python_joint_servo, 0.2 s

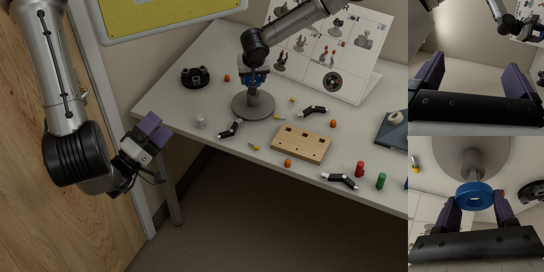R joints 10 52 -80 106 0 -58 -83, 230 -279 127, 30 -7 -95, 23 97 0, 54. L joints -56 1 -4 92 123 -91 105, -28 69 290, 38 -85 37, 37 -23 -90, 94. Torso joints 684. Base. Camera -833 138 1100, 66 -15 -73, -30 -95 -9
right.servo_j([0.173, 0.904, -1.402, 1.850, -0.003, -1.011, -1.448])
right.gripper.move(0.054)
left.servo_j([-0.986, 0.019, -0.074, 1.598, 2.144, -1.594, 1.838])
left.gripper.move(0.094)
torso.move(0.684)
base.move(0.000, 0.000, 0.000)

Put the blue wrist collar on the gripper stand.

right.servo_j([0.173, 0.888, -1.403, 1.816, -0.007, -0.992, -1.447])
right.gripper.move(0.043)
